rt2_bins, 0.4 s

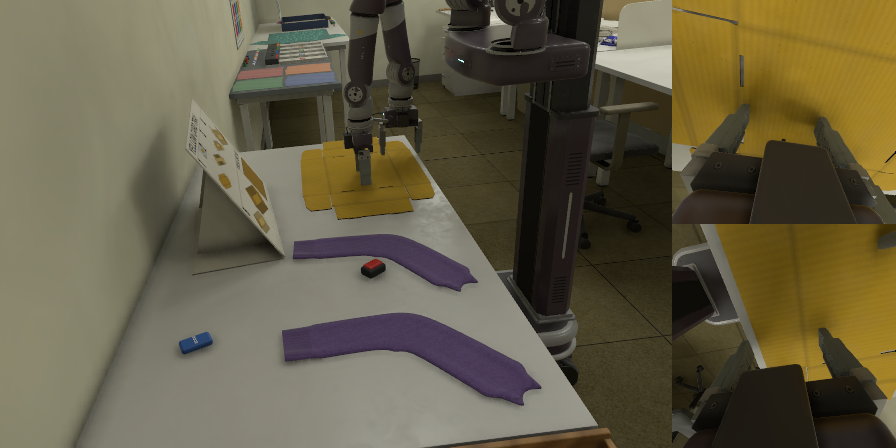R 289 -68 31, 4 0 -100, 100 0 4, 94. L 417 77 24, 0 0 -100, 0 -100 0, 94. Base. Camera 550 1421 556, -3 -89 -45, -99 8 -8

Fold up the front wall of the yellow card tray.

0 128 128 128 128 128 128 0 128 127 123 128 128 128 0 128 128 128
